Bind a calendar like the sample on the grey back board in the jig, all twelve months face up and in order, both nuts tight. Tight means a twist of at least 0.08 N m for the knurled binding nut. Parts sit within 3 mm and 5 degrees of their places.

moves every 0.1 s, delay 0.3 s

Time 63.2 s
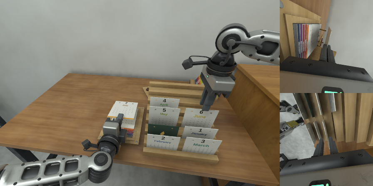C537 R555576329500600499513501599018e615528289 L482600342514515598502401515001e410570263 E479537

R500502500 L500501500
R500505500 L500502500
R500506500 L500503500
R499505500 L500504500
R499505500 L500504500
R500506500 L500504500
R501506500 L500504500
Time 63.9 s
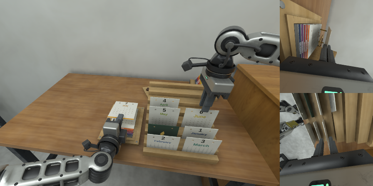C537 R555578329500600499513501599018e615528288 L482601342514515598502401515001e410571263 E479537

R500505500 L500504500
R500505500 L500504500498501500500
R500506500 L500505500497501501500
R500506500 L500505501496500501500
R500506500 L500505501495500501500
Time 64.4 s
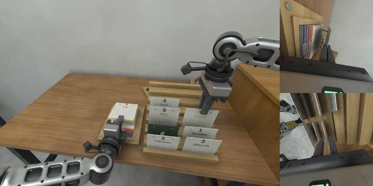C537 R555581329500600499513501599018e615529288 L482603342514515598502401515001e411572263 E479537

R500506500 L500503501495500501500e500492506
R500505499e500497499 L500503501496500500500
L500502500
hold
hold
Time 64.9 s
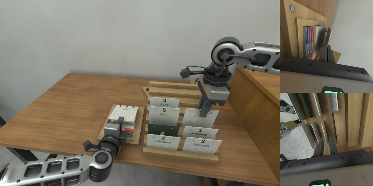C537 R555584329500600499513501599018e615529289 L482606343514522596504403522001e411569264 E479537

hold
R500500501500500500482 L500500500500500500514
L500500500500500500508
hold
hold
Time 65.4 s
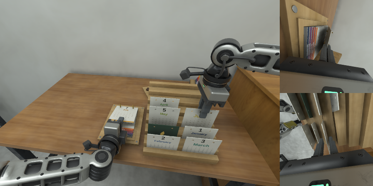C537 R555585328500600499513501599017e615528288 L482606343514524596503403524001e411569264 E479537

R500498500 L500500499
R500493500 L500500497
R500486500 L499499493
R500477500 L498495487501500500500
R501470498500500502500 L498488483504502500500
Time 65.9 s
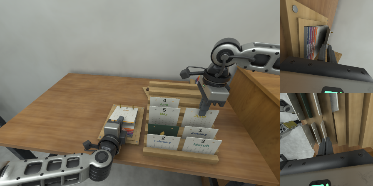C537 R555584329500600499513502599001e615528288 L482606342514524596503403524007e411569264 E479537

R503467494501500509500 L501476484510506500500
R502467491500501515500 L507466485515509499500e486492494
R494470491494503517500 L513464482518511499500
R483474493489505515500 L515465480520512499515
R473478494485505513500 L517468479521513499500
